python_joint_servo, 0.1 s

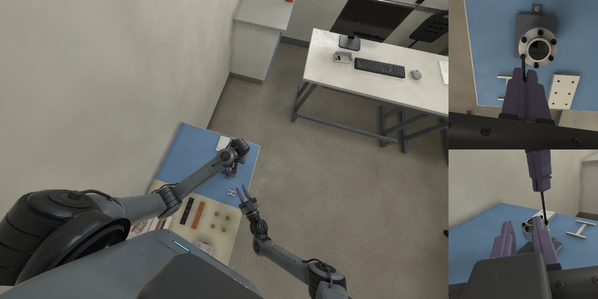R joints 21 25 -117 64 68 18 55, 308 -20 181, 61 79 0, 79 -61 0, 24. L joints 6 -3 -24 86 0 -93 28, 431 69 194, -1 0 -100, -5 100 0, 4. Torso joints 727. Base. Camera 207 25 1013, 29 16 -94, 47 -88 0
right.servo_j([0.369, 0.431, -2.051, 1.125, 1.189, 0.316, 0.964])
right.gripper.move(0.024)
left.servo_j([0.099, -0.048, -0.416, 1.507, -0.007, -1.623, 0.480])
left.gripper.move(0.004)
torso.move(0.727)
base.move(0.000, 0.000, 0.000)

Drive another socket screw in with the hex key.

left.servo_j([0.106, -0.041, -0.474, 1.504, 0.213, -1.618, 0.771])
left.gripper.move(0.000)
